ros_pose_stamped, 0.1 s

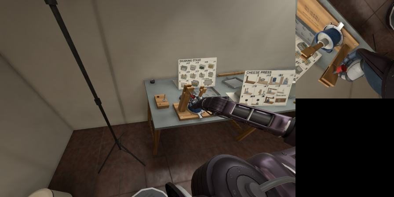R 378 -518 232, 93 -36 -4, -3 1 -100, 13, tips 12 24 104, 20 51 106, 5 49 105, -9 36 47, -18 35 43. Base. Head -30 42. Camera 122 -46 635, 64 -37 -67, -50 -87 0
pose: {position: {x: 0.3781, y: -0.5183, z: 0.2319}, orientation: {x: -0.407, y: 0.593, z: -0.573, w: 0.393}}
gripper: {position: 0.0133}
thumb: {thumb_x: 0.0119, thumb_y: 0.0240, thumb_z: 0.1042}
index: {index_x: 0.0202, index_y: 0.0506, index_z: 0.1057}
middle: {middle_x: 0.0047, middle_y: 0.0492, middle_z: 0.1051}
ring: {ring_x: -0.0089, ring_y: 0.0358, ring_z: 0.0468}
little: {little_x: -0.0182, little_y: 0.0347, little_z: 0.0427}
base: {forward: 0.0000, left: 0.0000, turn_left: 0.000}
head: {pan: -0.525, tilt: 0.732}

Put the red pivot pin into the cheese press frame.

pose: {position: {x: 0.3829, y: -0.5204, z: 0.2327}, orientation: {x: -0.407, y: 0.593, z: -0.573, w: 0.392}}
gripper: {position: 0.0000}
thumb: {thumb_x: 0.0152, thumb_y: 0.0425, thumb_z: 0.0980}
index: {index_x: 0.0176, index_y: 0.0377, index_z: 0.1005}
middle: {middle_x: 0.0044, middle_y: 0.0415, middle_z: 0.1014}
ring: {ring_x: -0.0091, ring_y: 0.0361, ring_z: 0.0465}
little: {little_x: -0.0175, little_y: 0.0339, little_z: 0.0433}
base: {forward: 0.0000, left: -0.0002, turn_left: 0.000}
